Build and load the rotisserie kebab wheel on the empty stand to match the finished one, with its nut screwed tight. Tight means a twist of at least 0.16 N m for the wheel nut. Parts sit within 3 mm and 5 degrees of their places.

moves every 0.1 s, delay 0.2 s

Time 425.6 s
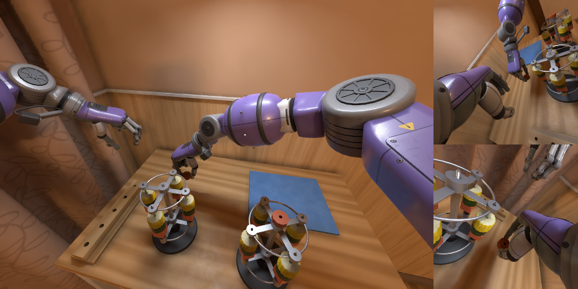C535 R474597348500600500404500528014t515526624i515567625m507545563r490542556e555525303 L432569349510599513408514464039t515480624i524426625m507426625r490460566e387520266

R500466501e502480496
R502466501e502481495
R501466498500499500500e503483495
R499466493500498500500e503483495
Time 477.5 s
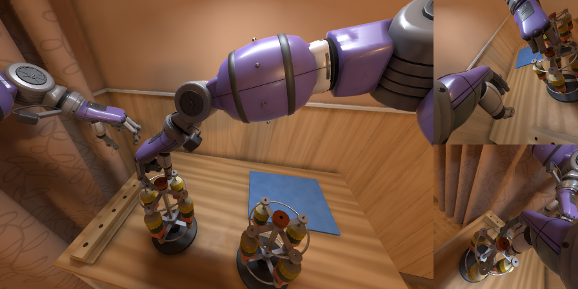C535 R467574317500600500400500504003t498535625i531562625m507545570r490541563e559505297 L432568348510599513408514464039t515480624i524426625m507426625r490460566e387520266

Rt511504499i494495498
Rt512505499i493495498
Rt512505498i492495498
Rt512507498i492494498
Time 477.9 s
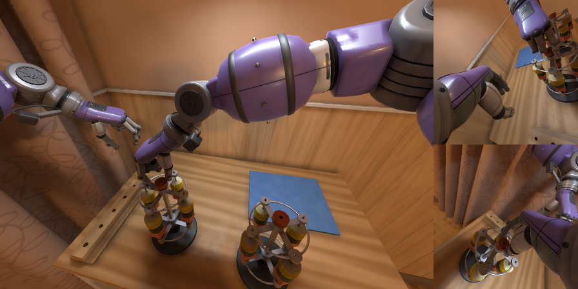C535 R467574317500600500400500504007t502532625i527564625m507545570r490541563e559506297 L432568348510599513408514464039t515480624i524426625m507426625r490460566e387520266

Rt512508498i493493498
Rt510510497i495492498
Rt505500499i496502500
Rt503498499i498504500
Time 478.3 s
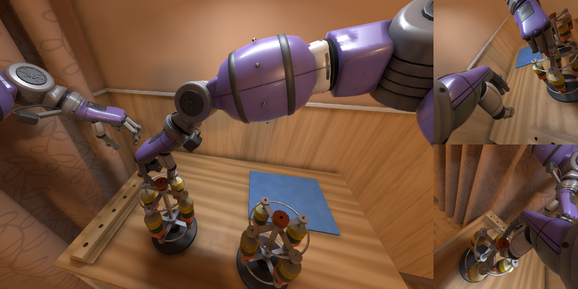C535 R467575317500600500400500504013t513528625i517568626m507545570r490541563e559506297 L432568348510599513408514464039t515480624i524426625m507426625r490460566e387520266

Rt502496500i499506500
Rt498496500i501504500
Rt491499500i508501500
Rt484504500i515496500
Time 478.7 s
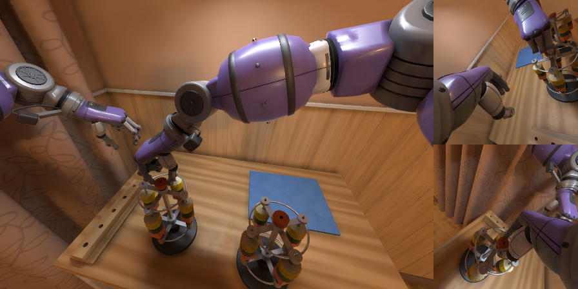C535 R467574317500600500400500504019t516524625i514573626m507545570r490541563e559506297 L432568348510599513408514464039t515480624i524426625m507426625r490460566e387520266

Rt483508500i517492500
Rt489509499i511491499
Rt498510499i502491499
Rt505511500i495490498
